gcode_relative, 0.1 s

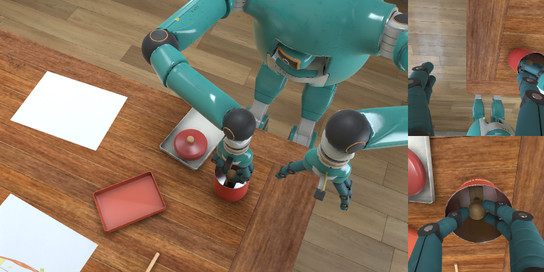R 548 -45 80, 0 0 -100, 0 100 0, 20, tips 0 -19 146, 12 17 147, -12 19 147. L 580 151 235, 0 0 -100, 0 -100 0, 126, tips 0 75 145, 12 -74 147, -12 -74 147. Camera 1010 75 1042, -47 -21 -86, -42 91 1

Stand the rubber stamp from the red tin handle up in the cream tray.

T1 G91 G1 X0.5 Y0.1 Z1.2 A0.0 B0.0 C0.0 S3.9
